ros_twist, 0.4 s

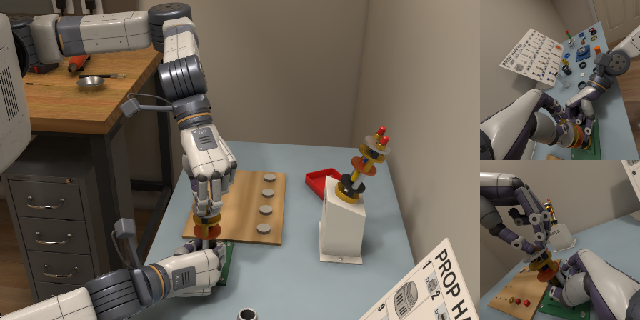R 539 -107 864, 5 93 -36, 99 -1 12, 7, tips 22 31 124, 17 63 125, 6 43 72, -10 40 64, -21 39 58. L 537 -118 962, 2 -1 -100, -53 85 -2, 5, tips 16 -36 124, 24 -56 125, 6 -57 125, -10 -41 57, -21 -41 52. Base. Camera 677 -840 1475, -9 86 -50, 99 11 1

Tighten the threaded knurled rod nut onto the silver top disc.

right_twist: {linear: {x: 0.000, y: 0.000, z: 0.000}, angular: {x: 0.00, y: 0.00, z: 0.00}}
right_gripper: {position: 0.008}
right_thumb: {thumb_x: 0.000, thumb_y: 0.000, thumb_z: 0.000}
right_index: {index_x: 0.000, index_y: 0.000, index_z: 0.000}
right_middle: {middle_x: 0.000, middle_y: 0.000, middle_z: 0.000}
right_ring: {ring_x: 0.000, ring_y: 0.000, ring_z: 0.000}
right_little: {little_x: 0.000, little_y: 0.000, little_z: 0.000}
left_twist: {linear: {x: 0.002, y: 0.001, z: -0.001}, angular: {x: 0.01, y: 0.01, z: -1.59}}
left_gripper: {position: 0.000}
left_thumb: {thumb_x: 0.000, thumb_y: 0.000, thumb_z: 0.000}
left_index: {index_x: 0.000, index_y: 0.000, index_z: 0.000}
left_middle: {middle_x: 0.000, middle_y: 0.000, middle_z: 0.000}
left_ring: {ring_x: -0.002, ring_y: -0.003, ring_z: -0.003}
left_little: {little_x: -0.001, little_y: -0.002, little_z: -0.002}
cmd_vel: {linear: {x: 0.000, y: 0.000}, angular: {z: 0.000}}
